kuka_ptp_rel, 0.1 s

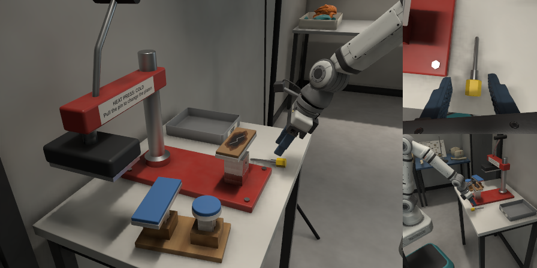R joints 42 8 129 27 22 -52, 430 -278 69, 41 -14 -90, -24 -97 4, 46. Torso joints 350. Camera 615 509 506, 3 -89 -45, -100 -2 -3

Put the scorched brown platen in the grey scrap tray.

PTP_REL {A1 0.55, A2 0.04, A3 -1.51, A4 1.38, A5 3.22, A6 -4.71}
